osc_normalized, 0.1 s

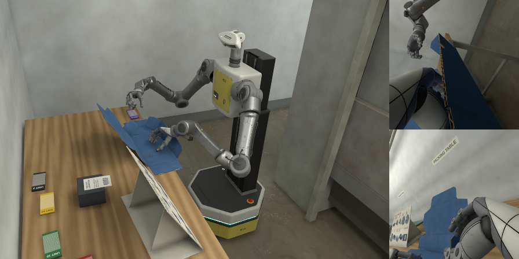R 580 -193 140, -4 92 -38, 93 17 33, 29, tips 15 28 134, 24 74 135, 6 73 135, -11 75 131. L 563 94 19, 64 -4 -77, -6 99 -11, 60, tips 12 -13 134, 25 -88 135, 7 -89 135, -11 -90 132. Base. Camera 1030 1543 1009, -38 -78 -50, -91 41 5

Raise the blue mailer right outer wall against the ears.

[-0.025, -0.027, -0.013, -0.048, -0.078, 0.020, 0.42, 0.001, -0.006, 0.000, 0.000, 0.000, 0.000, 0.000, 0.000, 0.000, 0.000, 0.000, 0.000, 0.000, 0.000, 0.000, 0.000, 0.000, 0.000, 0.14, 0.000, 0.000, 0.000, 0.000, 0.000, 0.000, 0.000, 0.000, 0.000, 0.000, 0.000, 0.000, 0.000, 0.000, 0.000]
